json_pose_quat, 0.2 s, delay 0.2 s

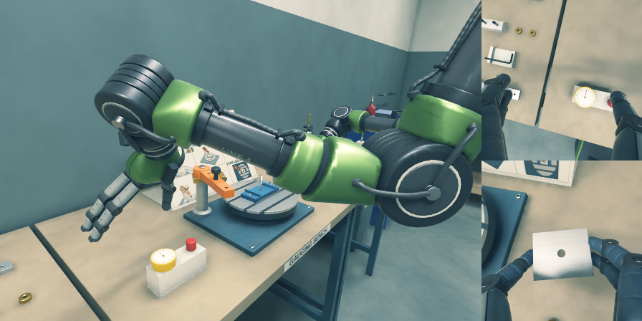R 650 -133 87, 52 23 -82, 41 -91 0, 64, tips 0 -41 145, 12 40 146, -12 40 147. L 510 535 181, 37 23 -90, 26 -96 -13, 126, tips 0 75 145, 12 -74 147, -12 -74 147. Base. Camera 72 688 427, 70 -64 -31, -66 -75 3
{"right": {"position": [0.650, -0.133, 0.087], "rotation": [0.062, -0.933, -0.202, -0.291], "gripper": 0.064, "thumb": [0.000, -0.041, 0.145], "index": [0.012, 0.040, 0.146], "middle": [-0.012, 0.040, 0.147]}, "left": {"position": [0.510, 0.535, 0.181], "rotation": [0.093, -0.969, -0.115, -0.200], "gripper": 0.126, "thumb": [0.000, 0.075, 0.145], "index": [0.012, -0.074, 0.147], "middle": [-0.012, -0.074, 0.147]}, "base": [0.000, 0.000, 0.000]}

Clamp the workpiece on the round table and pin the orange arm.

{"right": {"position": [0.627, -0.028, 0.135], "rotation": [0.043, -0.943, -0.140, -0.299], "gripper": 0.049, "thumb": [0.000, -0.016, 0.140], "index": [0.012, 0.019, 0.143], "middle": [-0.012, 0.019, 0.143]}}
